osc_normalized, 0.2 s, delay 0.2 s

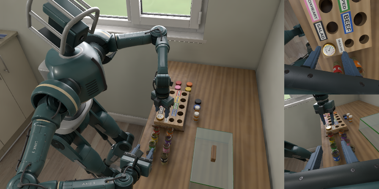R 405 -224 961, 8 94 -34, 100 -9 -1, 48. L 415 69 882, -1 1 -100, 87 -50 -2, 54. Base. Camera 578 -738 1752, -23 71 -67, 96 27 -5

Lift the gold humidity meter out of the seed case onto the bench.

[0.000, 0.000, 0.000, 0.000, 0.000, 0.000, 0.12, 0.000, 0.000, 0.000, 0.000, 0.000, 0.000, 0.02, 0.000, 0.000, 0.000]
